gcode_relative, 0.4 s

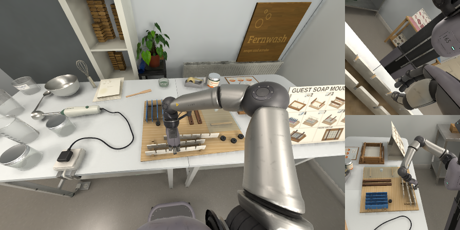R 365 -46 67, -1 0 -100, -100 0 1, 7, tips 13 31 103, 19 50 105, 5 51 104, -8 34 55. Base. Head -6 49. Camera 129 -9 564, 66 -6 -75, -10 -100 0

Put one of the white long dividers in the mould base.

G91 G1 X0.8 Y-0.9 Z-13.7 A0.0 B0.0 C0.0 S12.5
M100 (thumb) -0.3 -4.0 1.3
M100 (index) 1.1 2.7 0.8
M100 (middle) 0.0 1.2 0.9
